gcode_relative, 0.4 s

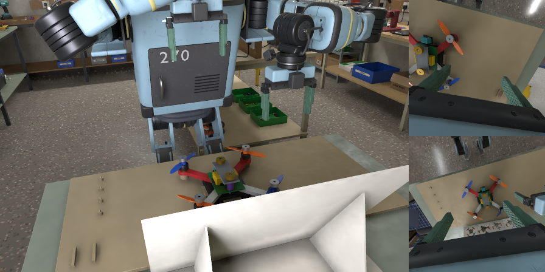R 363 -36 347, 0 0 -100, 2 100 0, 107. L 416 178 184, 0 0 -100, 2 100 0, 107. Base. Camera 1126 -220 525, -87 21 -45, 26 96 -4

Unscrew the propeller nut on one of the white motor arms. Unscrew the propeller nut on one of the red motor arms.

T1 G91 G1 X1.0 Y-9.2 Z-35.1 A-0.3 B-0.1 C-38.7 S38.5
T2 G91 G1 X23.6 Y-16.9 Z-11.8 A-0.1 B0.0 C-37.4 S38.5
M100 (base) 0.3 0.1 0.0
